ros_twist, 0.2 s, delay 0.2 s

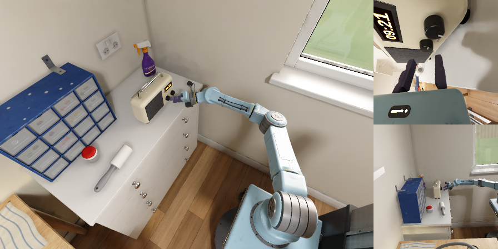R 697 -289 864, 85 45 -26, 3 -53 -85, 41. Base. Camera 265 270 1607, 32 -50 -81, -85 -52 -2

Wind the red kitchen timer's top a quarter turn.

twist: {linear: {x: -0.037, y: 0.028, z: 0.024}, angular: {x: -0.48, y: -0.15, z: 0.30}}
gripper: {position: 0.051}
cmd_vel: {linear: {x: 0.000, y: 0.000}, angular: {z: 0.00}}
